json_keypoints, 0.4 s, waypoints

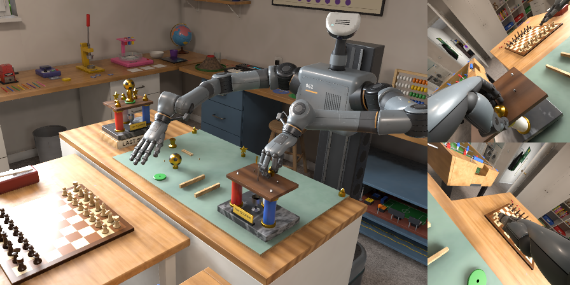R 735 -318 121, 0 0 -100, 97 25 0, 29, tips 59 103 74, 33 143 96, 6 153 101, -22 144 97. L 564 104 174, 2 -1 -100, -100 5 -2, 31, tips 17 -23 123, 26 -70 125, 6 -70 124, -13 -40 67. Base. Camera 1521 832 799, -63 -66 -40, -73 68 2
{"right": {"points": [735.1, -318.0, 241.2, 711.4, -324.4, 121.3, 758.5, -312.1, 121.2], "thumb": [58.5, 103.0, 74.1], "index": [33.4, 143.0, 96.3], "middle": [5.6, 153.3, 101.4], "ring": [-21.8, 143.9, 97.2]}, "left": {"points": [561.7, 105.0, 293.6, 539.0, 105.0, 173.1, 589.4, 102.5, 174.2], "thumb": [16.9, -23.3, 123.3], "index": [25.6, -70.3, 124.9], "middle": [5.6, -70.4, 124.4], "ring": [-13.1, -40.3, 66.5]}, "base": [0.0, 0.0, 0.000]}

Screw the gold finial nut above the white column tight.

{"right": {"points": [735.3, -318.4, 240.9, 711.9, -324.6, 120.9, 758.4, -312.4, 120.9], "thumb": [58.2, 103.1, 74.1], "index": [33.3, 142.6, 96.7], "ring": [-22.0, 143.9, 97.2]}, "left": {"points": [561.6, 102.3, 293.7, 546.5, 91.7, 173.1, 583.0, 116.4, 174.5], "thumb": [16.7, -22.3, 123.4], "index": [24.4, -61.8, 125.0], "middle": [5.6, -63.3, 124.5], "ring": [-13.2, -40.2, 66.1]}, "base": [0.1, 0.0, 0.000]}
